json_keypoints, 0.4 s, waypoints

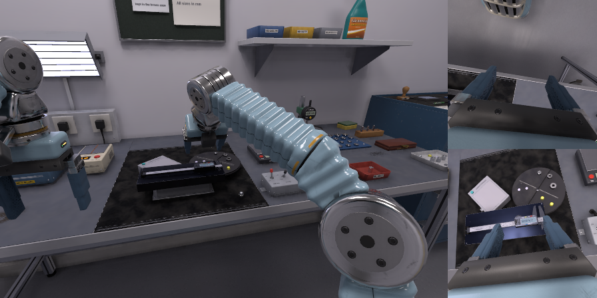R 614 -88 964, 64 1 -77, 2 -100 0, 76. L 425 203 959, 0 0 -100, 0 100 0, 94. Camera 63 -20 1194, 89 -21 -40, -22 -97 0
{"right": {"points": [536.9, -89.9, 1056.2, 613.1, -40.4, 964.4, 615.0, -136.3, 964.3]}, "left": {"points": [424.8, 202.9, 1079.1, 424.6, 259.9, 959.1, 424.6, 145.9, 959.2]}}

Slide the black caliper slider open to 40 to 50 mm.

{"right": {"points": [561.4, -90.1, 1017.5, 638.0, -41.7, 925.4, 638.6, -137.7, 925.5]}, "left": {"points": [424.7, 203.0, 1079.1, 424.6, 260.0, 959.1, 424.6, 146.0, 959.1]}}
